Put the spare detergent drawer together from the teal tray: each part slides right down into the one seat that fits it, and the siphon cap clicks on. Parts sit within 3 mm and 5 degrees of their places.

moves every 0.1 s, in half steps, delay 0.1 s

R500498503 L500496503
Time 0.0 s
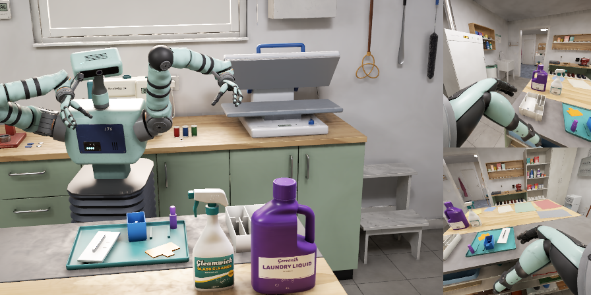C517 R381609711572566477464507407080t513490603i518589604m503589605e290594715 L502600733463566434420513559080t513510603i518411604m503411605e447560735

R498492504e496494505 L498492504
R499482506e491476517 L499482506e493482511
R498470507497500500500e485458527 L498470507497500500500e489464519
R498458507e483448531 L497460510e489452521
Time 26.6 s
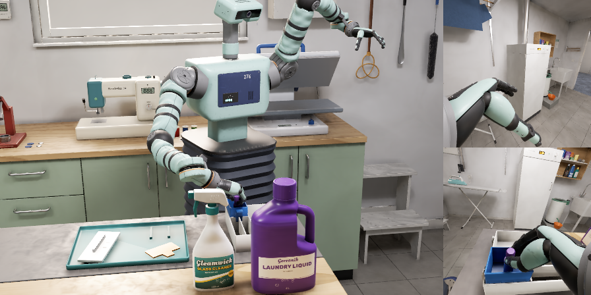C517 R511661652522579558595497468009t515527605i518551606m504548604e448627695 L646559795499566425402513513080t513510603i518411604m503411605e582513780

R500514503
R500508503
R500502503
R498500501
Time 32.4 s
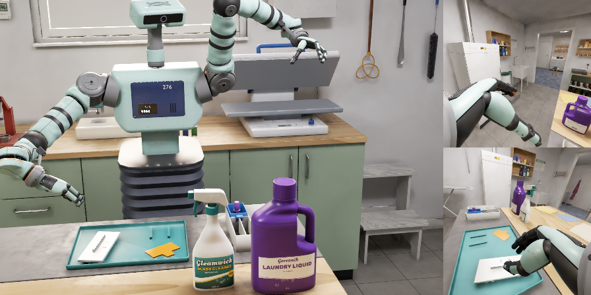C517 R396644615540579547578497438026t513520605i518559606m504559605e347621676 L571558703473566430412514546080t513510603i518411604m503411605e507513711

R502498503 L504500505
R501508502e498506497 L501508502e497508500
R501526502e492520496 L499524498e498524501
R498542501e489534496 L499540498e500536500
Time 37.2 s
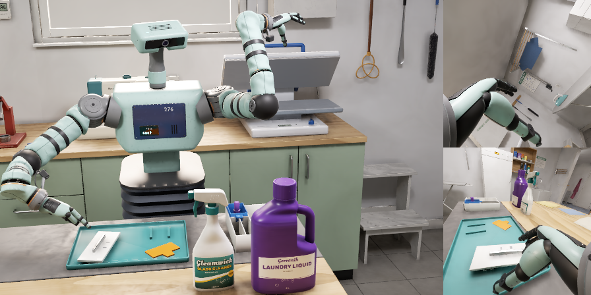C517 R396662615540579547578497438061t512489603i513589604m505537563e340636675 L562540732553560560439576478080t513510603i518411604m503411605e536594674

L417520403586462486500
L418542394587462485500
L420566387588462482500
L422588383590460476500
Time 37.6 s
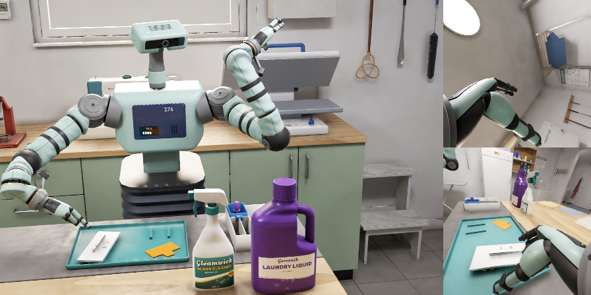C517 R396662615540579547578497438061t512489603i513589604m505537563e340636675 L543543712534502594449585517080t513510603i518411604m503410605e546623684

L423598372596460461500e551596620
L430592344607464432500e568550632
L445576319608476411500e580490623
L470564318608494411500e581436594
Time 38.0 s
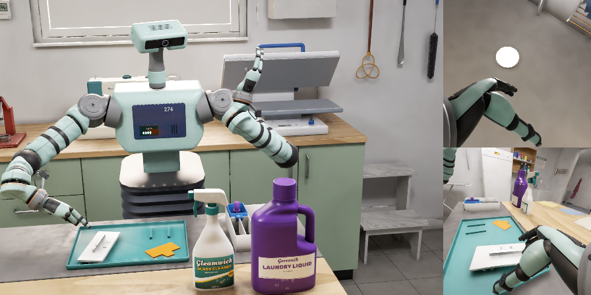C517 R396662615540579547578497438061t512489603i513589604m505537563e340636675 L526561682496431572465569564080t513510603i518411604m503410605e558643709

L487560330612508423500e576396575
L492568357616520440500e564368562
L488576400621528464500e547346557
L488590446626526486500e530340561
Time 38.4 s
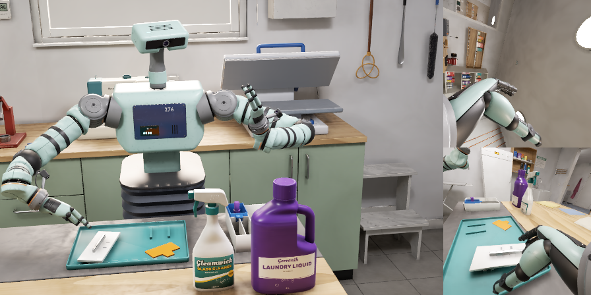C517 R396662615540579547578497438061t512489603i513589604m505537563e340636675 L521574643450414506497509600080t513510603i518411604m503410605e574623726

L500608487628518502500e509340567
L523618523628504514500e492342577
L550622557628486527500
L569608588624468548500
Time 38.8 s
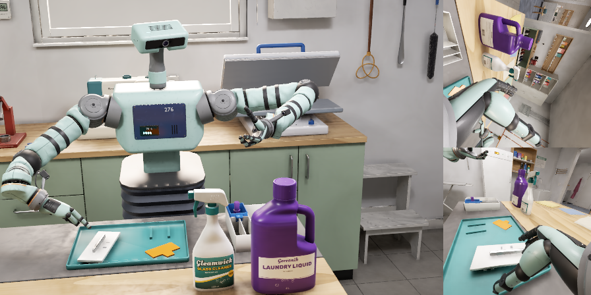C517 R396662615540579547578497438061t512489603i513589604m505537563e340637675 L521599636447440440512425565080t513510603i518411604m503410605e576589740

L570586593612452582500
L561552559587436612500
L549530507561424630500
L539526465547418638500
